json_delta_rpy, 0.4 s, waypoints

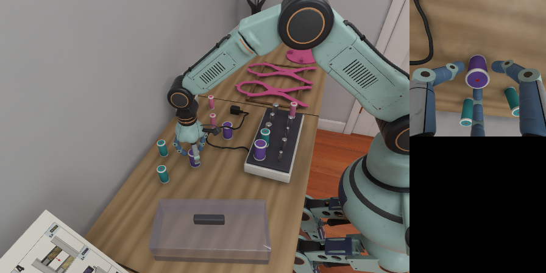R 522 103 56, 0 0 -100, 35 94 0, 50, tips 0 -33 147, 29 17 147, -28 16 147. Base. Camera 193 627 716, 34 -64 -69, -92 -39 -9

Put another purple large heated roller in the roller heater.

{"arm": {"position": {"x": 0.0, "y": 0.0, "z": -0.6}, "grip": 0.30, "thumb": {"thumb_x": 0.0, "thumb_y": 3.0, "thumb_z": 0.0}, "index": {"index_x": -2.0, "index_y": -2.0, "index_z": 0.0}, "middle": {"middle_x": 2.0, "middle_y": -1.0, "middle_z": 0.0}}, "base": {"forward": 0.0, "left": 0.1, "turn_left": 0.0}}
